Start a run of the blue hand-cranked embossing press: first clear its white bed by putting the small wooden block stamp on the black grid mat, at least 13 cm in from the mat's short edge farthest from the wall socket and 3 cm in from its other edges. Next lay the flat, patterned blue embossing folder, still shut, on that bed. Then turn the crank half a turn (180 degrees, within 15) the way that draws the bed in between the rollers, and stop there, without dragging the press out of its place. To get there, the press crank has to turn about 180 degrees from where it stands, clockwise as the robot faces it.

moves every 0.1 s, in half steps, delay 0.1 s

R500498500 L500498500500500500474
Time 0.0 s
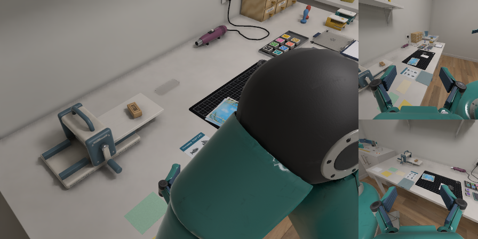C544 R635597377411527536534487593096e686535301 L511604329532510594594502467096e523536293

L498500506499500504500
L495502513494498509500
L490508526490496515500
L484514539485494522500
L475522557483490526500
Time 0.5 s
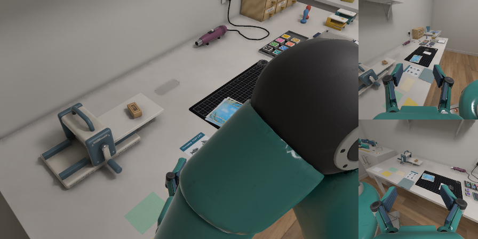C544 R635597377411527536534487593096e686535301 L508607334529520594595510469070e527534295

L467528573483488527500
L462532584481486525500
L461532588481484520500
L460534589483482517500
L460534589482480512500
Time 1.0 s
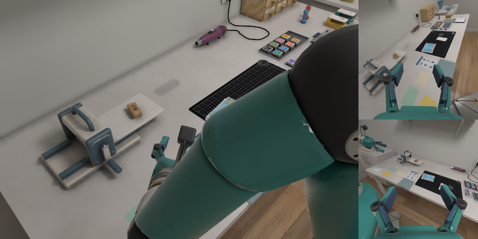C544 R636597377411527536534487593096e686535301 L498616357512540591594524477070e530533295

L457534591480480507500
L457534591479478504500
L459534591479476504500
L460534589478476502500
L461534588477474499500
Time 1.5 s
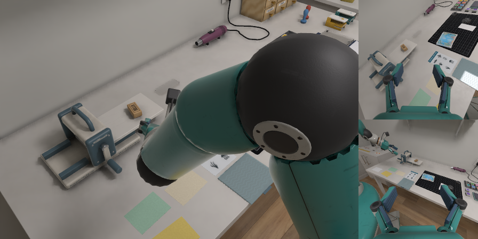C544 R635597377411527536534487593096e686535301 L487626382493557582596525491070e521537300

L461534588475472497500
L464532585475470497500
L464528578476470495500
L467526573478470491500
L465524572480470492500
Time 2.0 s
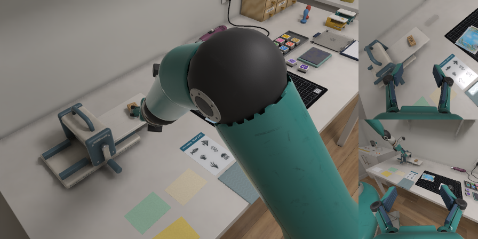C544 R635597377411527536534487593096e686535301 L477636404477574563597520512070e513545318

L467524571480470490500
L468522569484468487500
L469522565486468488500
L472522564488468487500
L472522564491468486500
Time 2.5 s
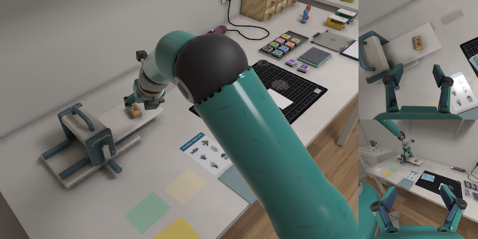C544 R635597377411527536534487593096e686535301 L469643422471586543592512537070e510558339

L473522562493470484500
L478520554498472484500
L482516545499478487500
L487508533502484490500
L491504522502490494500
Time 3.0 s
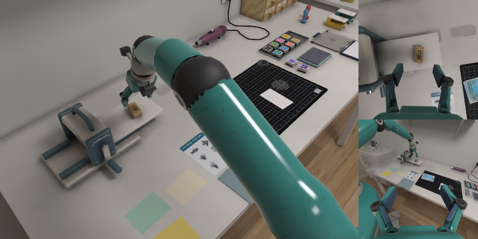C544 R635597377411527536534487593096e686535301 L464649436475591534582502557070e508577354

L494500510501494496500
hold
hold
L500496500
hold
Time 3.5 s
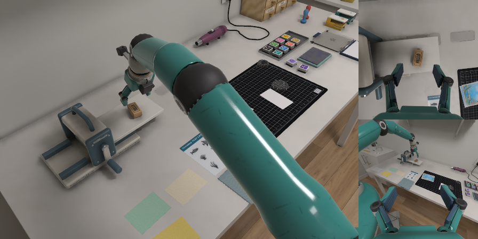C544 R635597377411527536534487593096e686535301 L463649437476591533581500559070e508579355

L500500500500500500492
L497512503502504501500
L491526505502510501482
L488542508501512503500
L487552512501512503500
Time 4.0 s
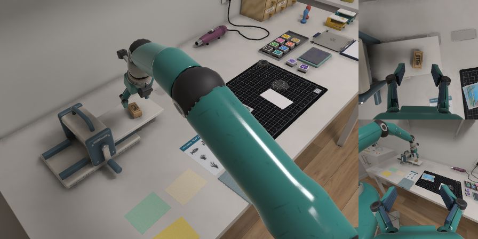C544 R635597377411527536534487593096e686535301 L461655439477591535584500554052e507584356

L490550513502508501500
L490540513502504501500
L494528510
L498516506
L499506502
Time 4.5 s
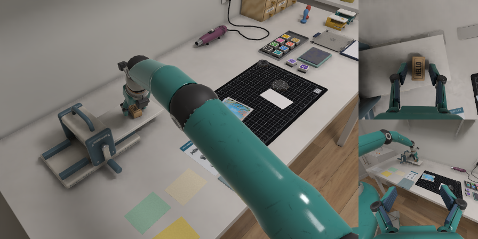C544 R635597377411527536534487593096e686535301 L459666442478590537586500551052e506594360

hold
hold
L500494500500500500467
hold
L500496500
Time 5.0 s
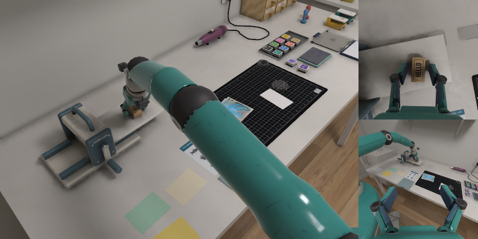C544 R635597377411527536534487593096e686535301 L459666442478590537586500551052e506594360

hold
hold
hold
hold
hold
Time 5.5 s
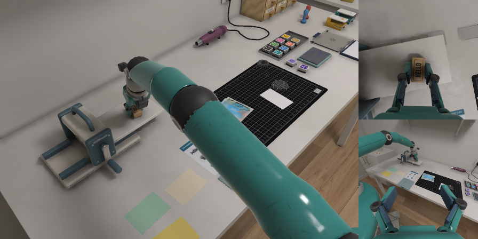C544 R635597377411527536534487593096e686535301 L459666442478590537586500551029e506595360

hold
hold
hold
hold
L501494498
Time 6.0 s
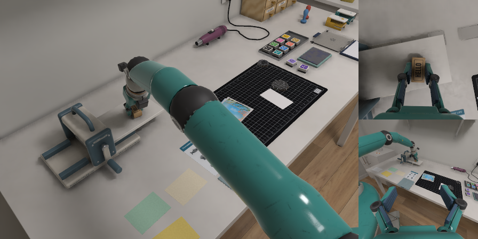C544 R635597377411527536534487593096e686535301 L459666442478590537586500551029e506595360

hold
hold
hold
L503476499
L512458498
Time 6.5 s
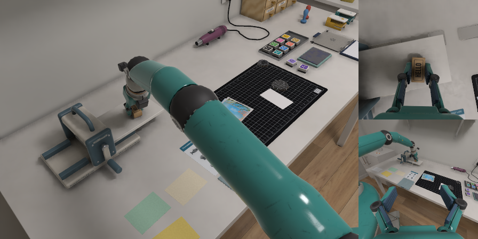C544 R635597377411527536534487593096e686535301 L459665442478590537586500551029e506593360

L541452499
L573462501
L595478504
L608496505500502500500
L611504503
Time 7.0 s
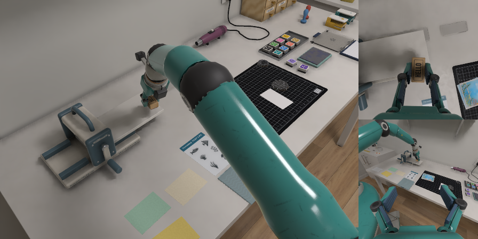C544 R635597377411527536534487593096e686535301 L479658443477590538586501551029e513578358

L611504503
L611504503
L610506505498502499500
L610504505
L611504503
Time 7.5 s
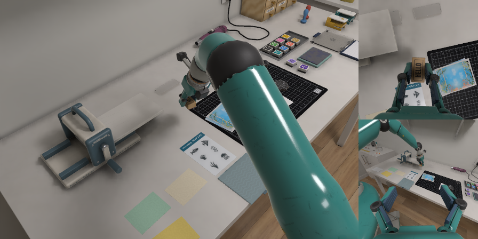C544 R635597377411527536534487593096e686535301 L509660445478590537587501549029e525571361

L611504503501502498500
L611506503
L611506503
L611504503
L611504503500502500500
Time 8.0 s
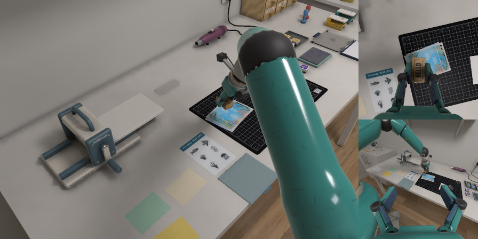C544 R635597377411527536534487593096e686535301 L540662446479590538587500549029e539570365

L610506505
L608506505
L606508504500502500500
L594522503
L577538503
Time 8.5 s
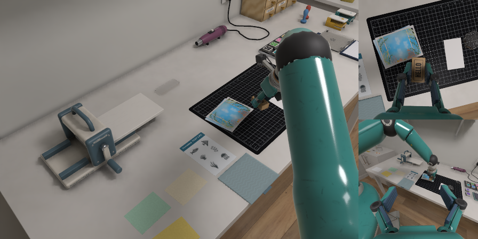C544 R636597377411527536534487593096e686535301 L568666448479590538588501548029e556575370

L546548503
L521550502
L507540499
L501524498
hold
